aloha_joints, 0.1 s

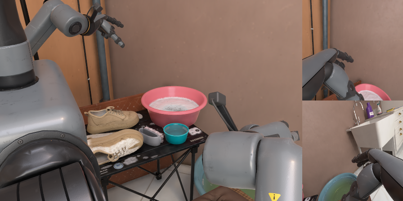R joints 5 50 5 142 -130 60 -99, 466 -86 815, 32 78 -54, 94 -32 10, 96, tips 17 -13 122, 29 106 123, 6 107 125, -18 107 121. L joints -38 53 79 136 -126 74 -101, 378 508 926, 77 4 -63, -23 -92 -33, 71, tips 17 13 122, 29 -105 124, 6 -44 75, -13 -40 67. Torso joints 356. Camera 86 -448 1124, 35 84 -42, 92 -40 -3
[-0.671, 0.925, 1.380, 2.381, -2.196, 1.293, -1.766, 0.74, 0.017, 0.013, 0.122, 0.029, -0.105, 0.124, 0.006, -0.044, 0.075, -0.013, -0.040, 0.067, 0.085, 0.872, 0.085, 2.471, -2.275, 1.054, -1.721, 1.00, 0.017, -0.013, 0.122, 0.029, 0.106, 0.123, 0.006, 0.107, 0.125, -0.018, 0.107, 0.121, 0.356]

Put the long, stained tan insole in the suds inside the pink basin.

[-0.670, 0.932, 1.382, 2.377, -2.194, 1.296, -1.765, 0.74, 0.017, 0.013, 0.122, 0.029, -0.105, 0.123, 0.006, -0.044, 0.075, -0.013, -0.040, 0.067, 0.091, 0.871, 0.085, 2.470, -2.274, 1.059, -1.721, 1.00, 0.017, -0.013, 0.122, 0.029, 0.106, 0.124, 0.006, 0.107, 0.125, -0.018, 0.107, 0.121, 0.331]
